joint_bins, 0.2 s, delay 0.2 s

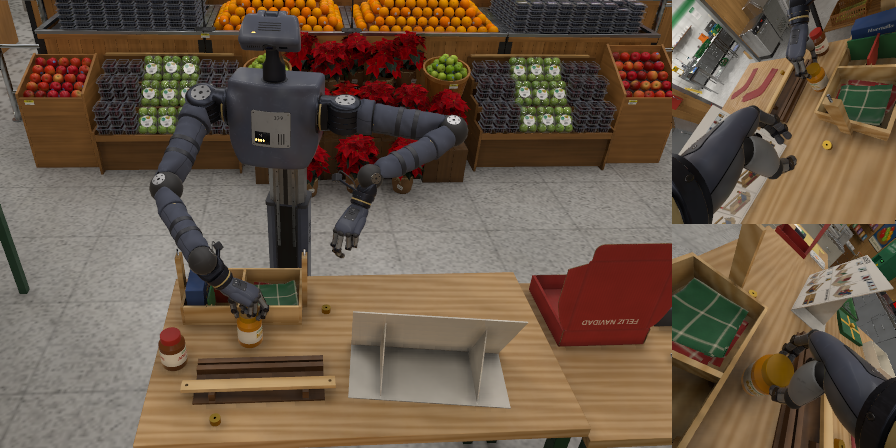R joints 64 9 -75 50 97 -63 -67, 584 30 105, 0 0 -100, -11 99 0, 45, tips 15 17 124, 24 79 125, 6 77 124, -10 40 64, -21 39 57. L joints 82 87 -100 136 56 -46 36, 401 272 228, 0 0 -100, -90 43 0, 26, tips 15 -26 125, 24 -67 126, 6 -67 126, -10 -40 66, -21 -39 60. Torso joints 849. Base. Camera 1760 415 1231, -82 -10 -56, -14 99 2

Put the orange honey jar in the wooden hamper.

131 132 129 137 127 125 135 78 128 125 129 128 128 128 128 130 128 128 128 127 128 128 128 128 128 128 129 128 128 128 68 128 128 128 128 128 128 128 128 128 128 128 128 128 128 128 128 128 128 128
